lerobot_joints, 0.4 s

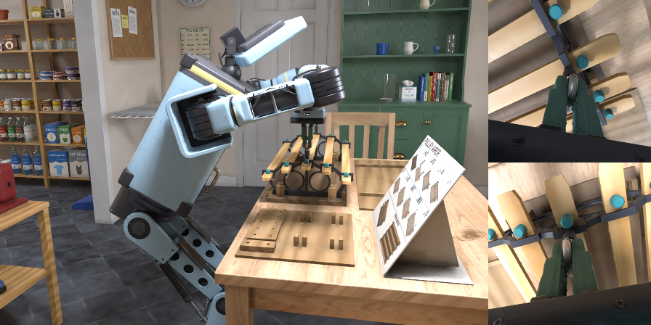R joints 137 15 -91 111 -75 87 21, 389 2 959, 0 0 -100, -96 27 0, 8. L joints 126 73 -82 80 89 -103 -44, 502 551 959, 0 0 -100, 79 62 0, 8. Torso joints 353. Base. Camera 198 -1473 1250, -2 97 -23, 100 1 -2
{"right_j1.pos": 136.7, "right_j2.pos": 14.6, "right_j3.pos": -91.0, "right_j4.pos": 110.7, "right_j5.pos": -74.6, "right_j6.pos": 87.4, "right_j7.pos": 21.2, "right_grip.pos": 7, "left_j1.pos": 126.0, "left_j2.pos": 72.6, "left_j3.pos": -82.1, "left_j4.pos": 80.0, "left_j5.pos": 89.3, "left_j6.pos": -102.7, "left_j7.pos": -44.2, "left_grip.pos": 7, "t1.pos": 352.6, "forward.pos": 0.0, "left.pos": 0.0, "turn_left.pos": 0.0}

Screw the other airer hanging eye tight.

{"right_j1.pos": 140.7, "right_j2.pos": 14.4, "right_j3.pos": -95.1, "right_j4.pos": 110.5, "right_j5.pos": -72.0, "right_j6.pos": 83.3, "right_j7.pos": 65.2, "right_grip.pos": 0, "left_j1.pos": 126.6, "left_j2.pos": 72.6, "left_j3.pos": -83.1, "left_j4.pos": 80.0, "left_j5.pos": 89.6, "left_j6.pos": -102.3, "left_j7.pos": -89.9, "left_grip.pos": 0, "t1.pos": 352.0, "forward.pos": 0.1, "left.pos": -0.1, "turn_left.pos": 0.0}
